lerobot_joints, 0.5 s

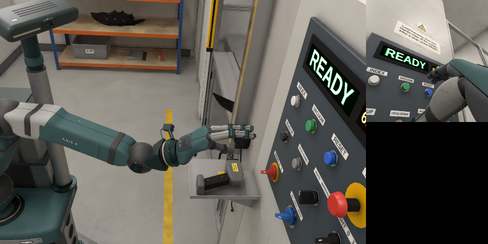R joints -75 19 83 -38 31, 216 707 379, -6 99 -13, 46 14 88, 96, tips 15 -12 123, 21 106 124, 4 106 125. Torso joints 413. Camera 747 540 817, -81 6 -59, 3 100 6
{"j1.pos": -75.1, "j2.pos": 19.5, "j3.pos": 83.2, "j4.pos": -37.9, "j5.pos": 30.9, "grip.pos": 100, "thumb_x.pos": 15.3, "thumb_y.pos": -12.4, "thumb_z.pos": 123.0, "index_x.pos": 21.2, "index_y.pos": 106.1, "index_z.pos": 123.9, "middle_x.pos": 4.2, "middle_y.pos": 106.3, "middle_z.pos": 125.5, "t1.pos": 412.7}

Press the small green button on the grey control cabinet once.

{"done": true}
